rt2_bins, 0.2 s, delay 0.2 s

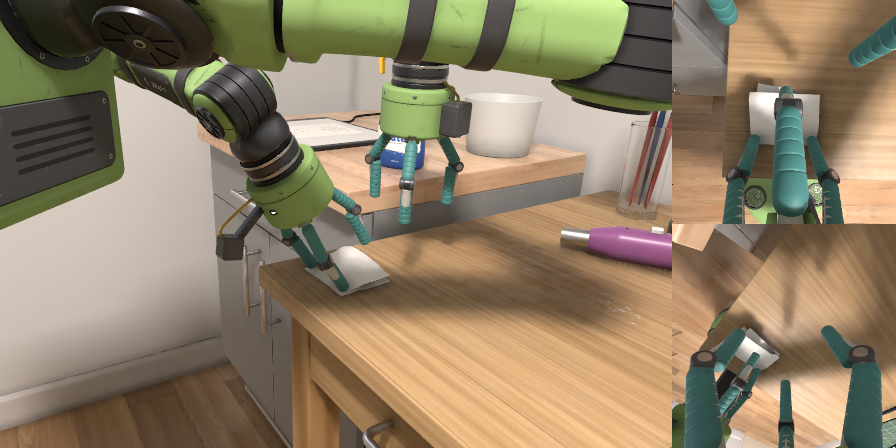R 385 -344 81, 5 3 -100, 53 -85 0, 92. L 325 -270 23, 38 -37 -85, -31 -91 27, 72. Camera -271 -408 286, 92 22 -33, 24 -97 1

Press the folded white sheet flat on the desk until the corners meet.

0 128 128 128 128 128 128 24 128 128 128 128 128 128 76
